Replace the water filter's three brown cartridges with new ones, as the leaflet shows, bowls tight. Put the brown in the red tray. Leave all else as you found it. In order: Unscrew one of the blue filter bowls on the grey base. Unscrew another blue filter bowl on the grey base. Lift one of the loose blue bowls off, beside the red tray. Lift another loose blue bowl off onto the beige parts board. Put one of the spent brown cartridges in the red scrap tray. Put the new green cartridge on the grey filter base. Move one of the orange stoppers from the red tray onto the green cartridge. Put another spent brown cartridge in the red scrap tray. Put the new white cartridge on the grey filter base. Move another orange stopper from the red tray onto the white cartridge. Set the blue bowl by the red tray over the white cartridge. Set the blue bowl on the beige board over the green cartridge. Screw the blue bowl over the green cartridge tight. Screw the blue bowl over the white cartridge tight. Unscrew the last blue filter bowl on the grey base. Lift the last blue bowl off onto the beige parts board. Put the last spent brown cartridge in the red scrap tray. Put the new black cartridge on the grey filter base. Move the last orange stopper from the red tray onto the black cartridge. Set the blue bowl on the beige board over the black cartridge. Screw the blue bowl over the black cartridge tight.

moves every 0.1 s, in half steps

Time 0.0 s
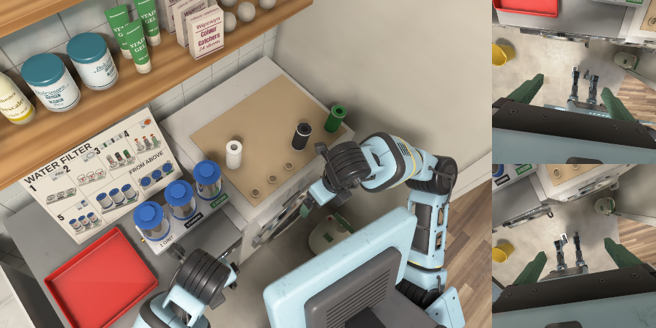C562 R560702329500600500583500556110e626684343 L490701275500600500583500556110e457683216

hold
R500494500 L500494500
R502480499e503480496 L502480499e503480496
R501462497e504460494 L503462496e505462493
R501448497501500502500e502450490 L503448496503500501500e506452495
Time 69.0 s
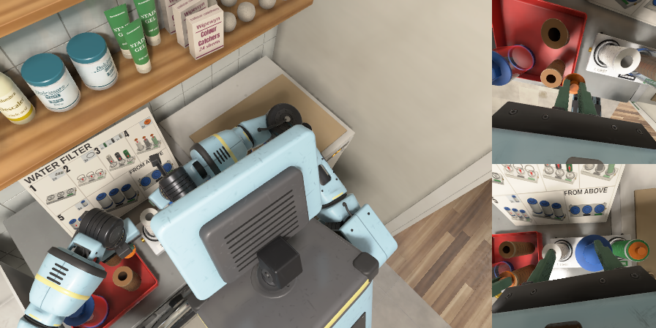C562 R454735350467590528564500577074e533686377 L431740309500600500575500566016e405692234

R589496573490506489500 L536470596e520468595
R585500569492504488500 L532476594e526476599
R582504568492504488500 L529486591e529484591
R586504571490504489500 L525504575
R589502571490506489500e590510530 L520518553
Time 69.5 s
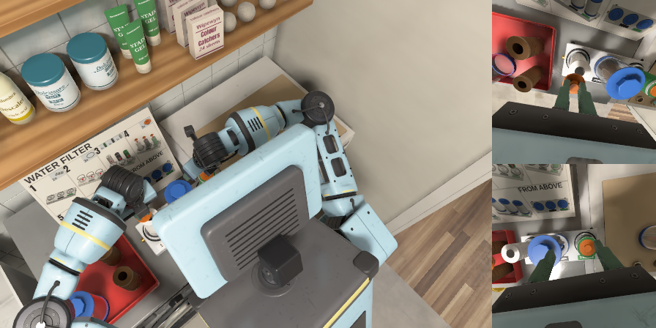C562 R475735367475594522567500574074e557689391 L439737330500600499576501565016e412687259

R588502570492506488500 L509514527503502501500
R584502567492504488500 L502506508
R585502569490504489500
R589502571491506491500
R589502573491506491500e584512502
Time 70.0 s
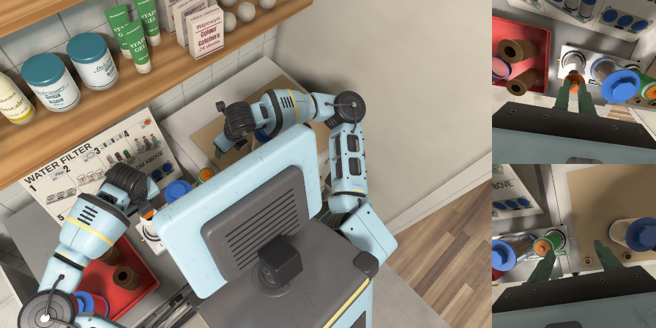C562 R501736388486598514571501571074e581694396 L440739334500600500576500565016e413688262

R588502570490504489500
R585502569492504488500
R585506569492504488500
R586510571490506489500
R584518567488506490500
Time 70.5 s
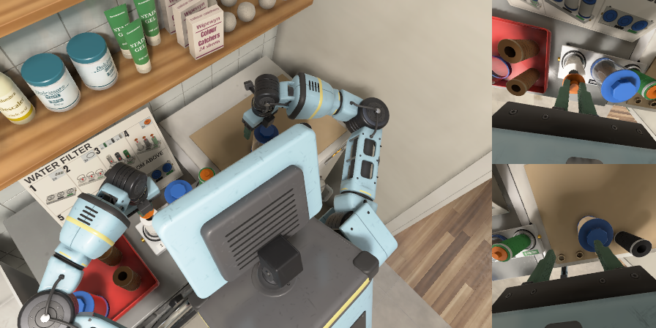C562 R524737407495600505574500568074e600699394 L440739334500600500576500565016e413688262

R568528553491504491500e538512491
R547534534494504492500e522510495
R523520518 L499500498
R507508505
R500500500499500498500
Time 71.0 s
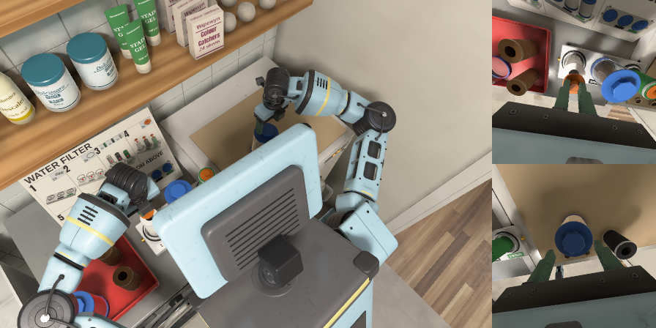C562 R533743414500600500575500566074e606702393 L440739334500600500576500565016e413687262

hold
R498500501500500500500
hold
hold
R498500496
L497500499
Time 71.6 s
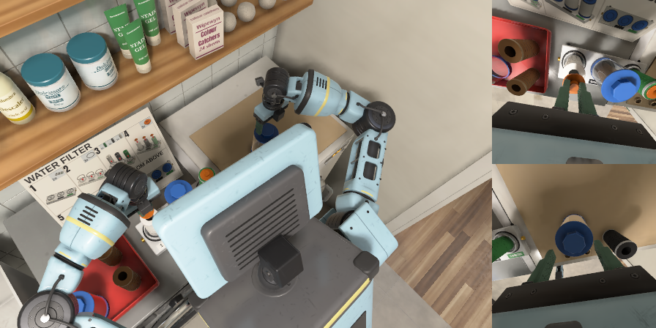C562 R532743414500600500575500566074e605702393 L440739334500600500576500565016e413687262

hold
hold
hold
L500522500
L500542500
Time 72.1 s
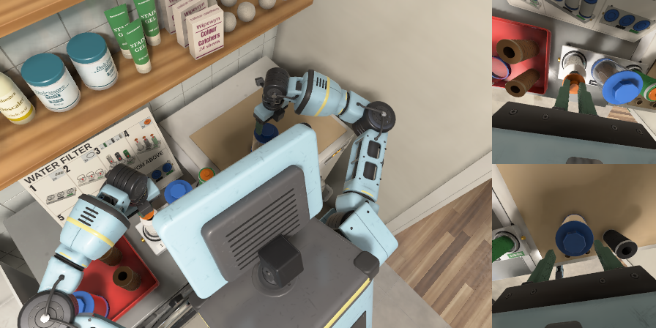C562 R532743413500600500575500566074e605702393 L440742334499600500576501565016e412688262

L500546500
L500534500
R500498500 L500528500
L500524500
L500516500
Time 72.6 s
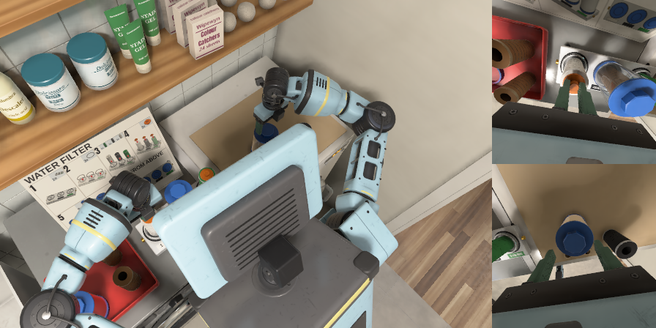C562 R532742413500600500575500566074e605701393 L440750334500600500576500565016e411693262

hold
hold
L500502500499500498540
L500502500499500498540
L500502500500500500540
L500498500501500502531
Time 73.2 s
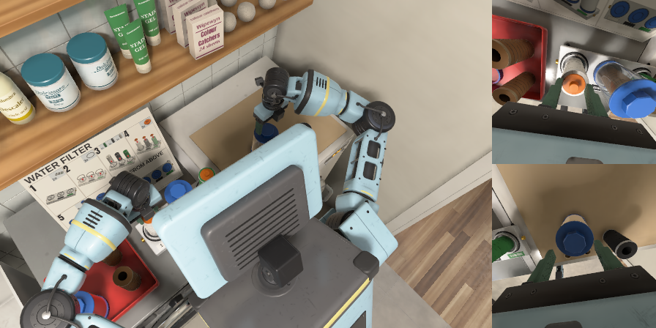C562 R532742414500600500575500566074e605701393 L439751334500600500576500565049e411694262

hold
hold
L499488498
L496464493
L482450473e496476471
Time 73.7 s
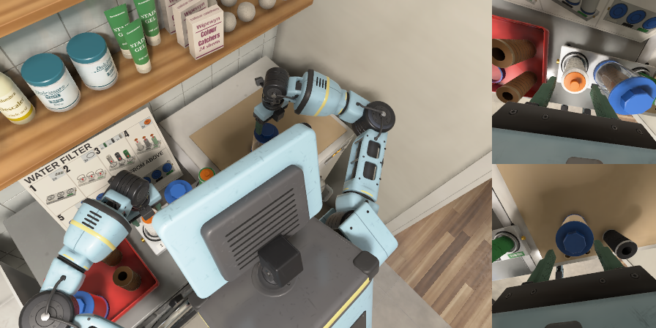C562 R532742414500600500575500566074e605701393 L439749333500600500576500565066e411692261

L462456443e484480434
R499500498 L446470417e477492413
L442482409499498498500e476506402
L442488409e482510399
L442494409
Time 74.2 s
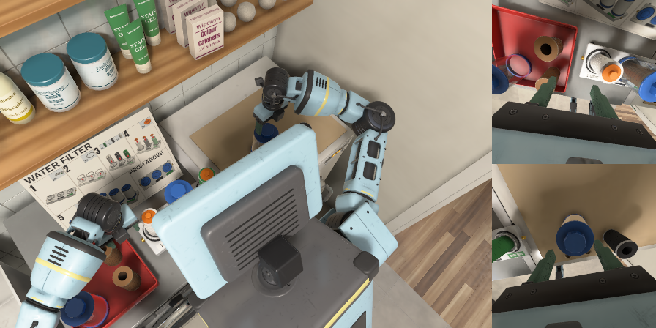C562 R532742413500600500575500566074e605701393 L426739313500600500576499565066e406691238

L442494409
L442494409
L440496409
L440498409
L443500410e516526413
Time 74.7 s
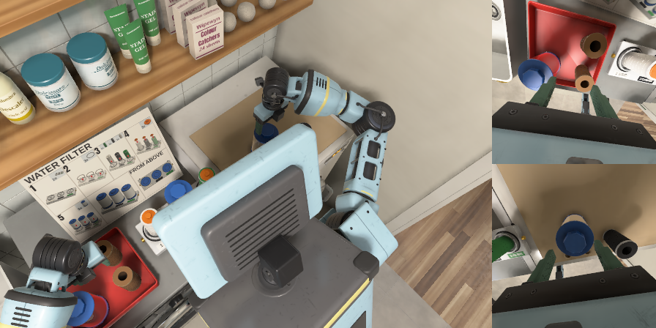C562 R532742413500600500575500566074e605701393 L410738288500600500576499565066e406698212

L443506410e520526417
L448516421498498501500e521526431
L461528441
L478528466
L493514486
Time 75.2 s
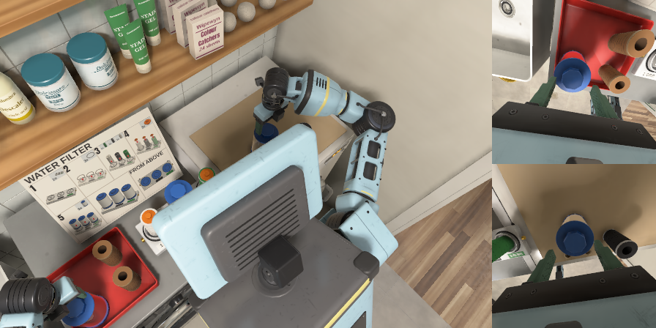C562 R532742413500600500575500566074e605701393 L398743270500600500575500566066e411705196

hold
hold
hold
R500522500 L500522500
R503544501 L502542499
